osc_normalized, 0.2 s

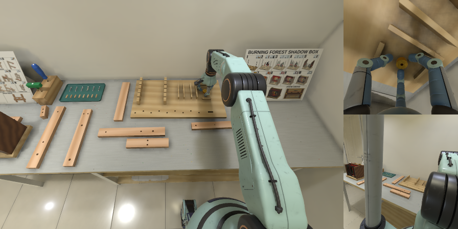R 687 30 35, 2 0 -100, 100 5 2, 40, tips 0 -28 146, 24 14 147, -24 14 147. Base. Camera 40 213 742, 54 3 -84, 5 -100 0

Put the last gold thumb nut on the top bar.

[0.008, -0.004, -0.002, -0.002, 0.022, 0.001, 0.43, 0.000, 0.000, 0.000, 0.000, 0.000, 0.000, 0.000, 0.000, 0.000, 0.000, 0.000, 0.000]
